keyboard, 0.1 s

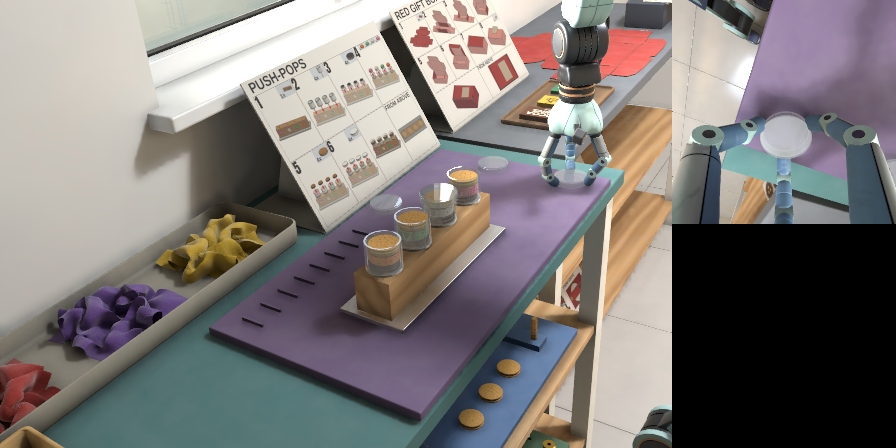R 373 622 1228, 0 100 0, -75 0 66, 51, tips 0 -31 146, 30 18 146, -30 17 146. Base. Camera 651, -5 48 87, 99 10 0

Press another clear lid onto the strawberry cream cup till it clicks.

> a3 r5 s3 x15
